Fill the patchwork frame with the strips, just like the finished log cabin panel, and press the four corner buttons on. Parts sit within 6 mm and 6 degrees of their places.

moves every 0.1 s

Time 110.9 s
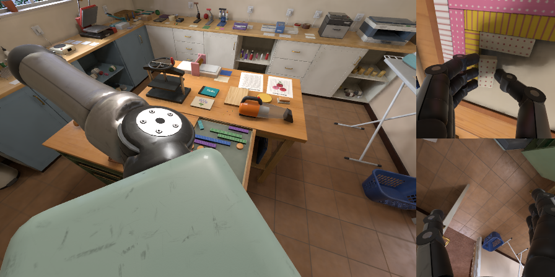C552 R616570189500600500456500590126t500425645i523574647m500574647r477574647e567487133 L416669380530595492408531523021t500521644i523483646m500483646r477482646e407541335 E564552

L501513500
L501508498
L500505496
L499502495
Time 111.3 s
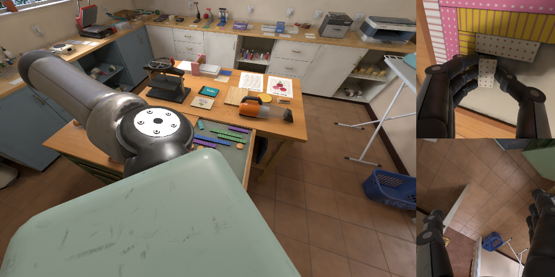C552 R616570189500600500456500590126t500425645i523574647m500574647r477574647e567487132 L416673379530595492408531523021t500521644i523483646m500483646r477482646e408544336 E564552

L499501494
L499501495
Lt500493498i500504499m500504499
L498500496t500498500i500501500m500501500r500502500
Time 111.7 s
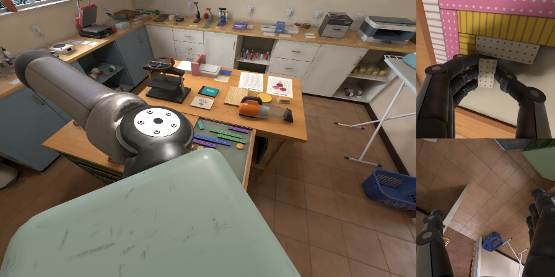C552 R616570189500600500456500590126t500425645i523574647m500574647r477574647e567487132 L416673378530595493408530523021t500521644i523483646m500483646r477482646e407543335 E564552

L498499496t500501500i500499500m500499500r500499500
L498499497
L499499497i500499500m500499500r500499500
L499497497t500500499i500498500m500499500r500499500
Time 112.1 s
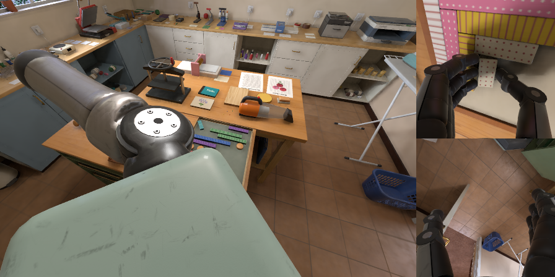C552 R616570189500600500456500590126t500425645i523574647m500574647r477574647e567487132 L416672378530595493408530523024t500523645i523482646m500481646r477481647e407543335 E564552

L499496496t500503500i500496500m500497500r500497500
L501498496t500504500i500494500m500496500r500496500
L504501496500501500500
L505501495t500501500i500493501
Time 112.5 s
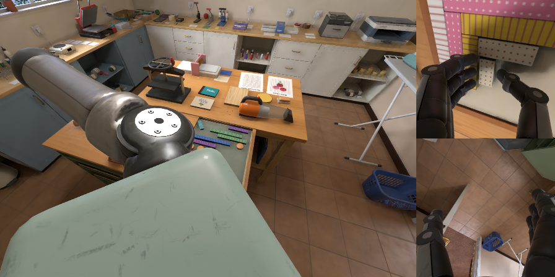C552 R616570189500600500456500590126t500425645i523574647m500574647r477574647e567487132 L416671378529595492408530523029t500525645i523480646m500479647r477478647e407542335 E564552

L504500497m500498500r500498500
L504501497i500498500m500498500r500498500
L504501498
L503501498
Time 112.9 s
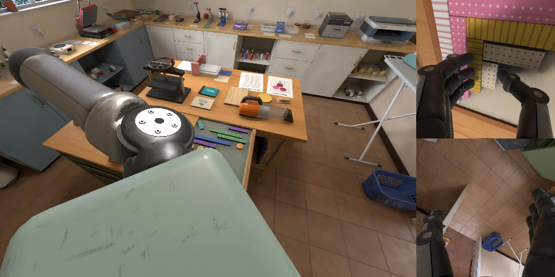C552 R616570189500600500456500590126t500425645i523574647m500574647r477574647e567487132 L418671377529595492408530524032t500526645i523475646m500476647r477476647e407541334 E564552

Li500501500
hold
hold
L497500501
L495499501
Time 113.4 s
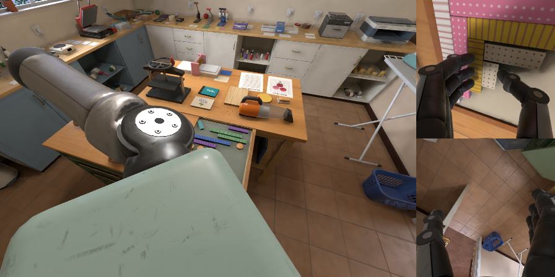C552 R616570189500600500456500590126t500425645i523574647m500574647r477574647e567487132 L418671377529595492408530524033t500527645i523476646m500476647r477475647e407541334 E564552

L495492501
L498485500
L502481499502500506500
L504481499503500512500
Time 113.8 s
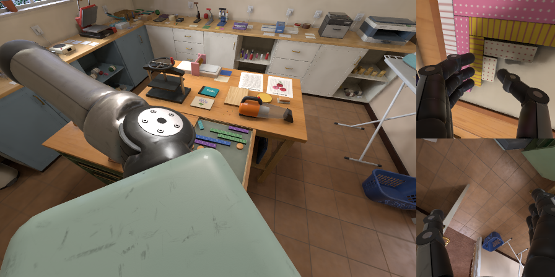C552 R616570189500600500456500590126t500425645i523574647m500574647r477574647e567487132 L417667377528596493407529524033t500526645i523476646m500476647r477475647e407536332 E564552

L503487499502500509500
hold
Li500499500
hold
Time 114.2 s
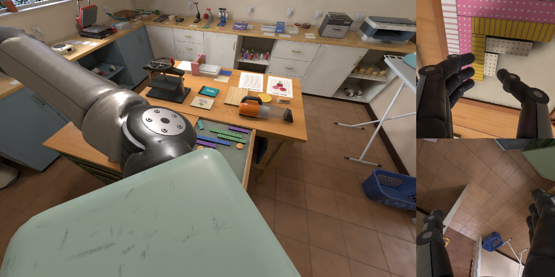C552 R616570189500600500456500590126t500425645i523574647m500574647r477574647e567487132 L417662377518598495405519525033t500526645i523476646m500476647r477475647e407532332 E564552

hold
hold
L501501499
L501501500
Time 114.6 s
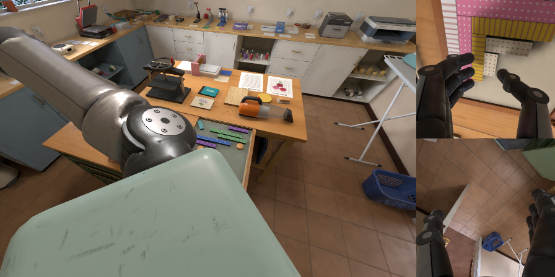C552 R616570189500600500456500590126t500425645i523574647m500574647r477574647e567487132 L418662377518598495405519525033t500526645i523475646m500476647r477475647e407532332 E564552

L501501500
hold
hold
L522500494501501502500t500504500i500497500m500496500r500496500e499499497
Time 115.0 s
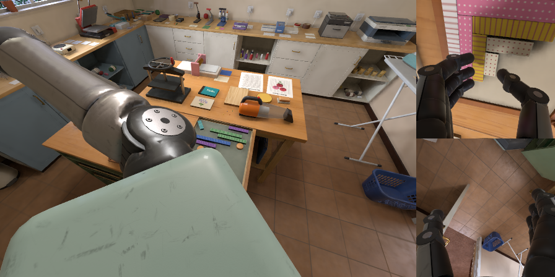C552 R616570189500600500456500590126t500425645i523574647m500574647r477574647e567487132 L419662377518598495405519525033t500526645i523475646m500476647r477475647e407532332 E564552

L545501488501502504500t500507500i500493500m500492500r500493500
L554501487501502504500t500511500i500490500m500489500r500490500
L554501488501501504500t500510500i500490500m500490500r500490500
L552502488501501504500
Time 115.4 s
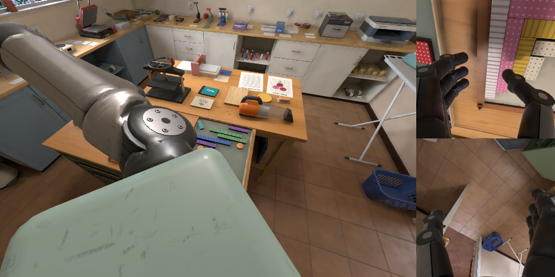C552 R616569189500600500456500590126t500425645i523574647m500574647r477574647e567487133 L441662371512599497405512527053t500536645i523465646m500465647r477465647e408531334 E564552

L554503487501502504500e509509517
L554506486501502504500e512514522
L555508486501502504500
L554508486501502504500
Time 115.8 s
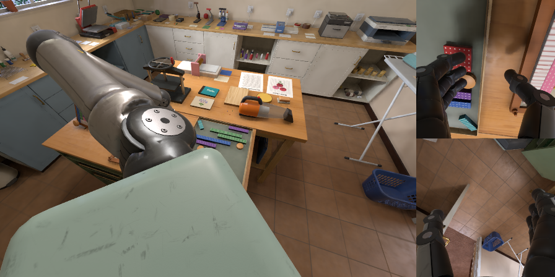C552 R616569189500600500456500590126t500425645i523574647m500574647r477574647e567487133 L465664366506600498405506530058t500538645i523463646m500463647r477463647e414536343 E564552

L549507489501502503500
L529504494
hold
hold
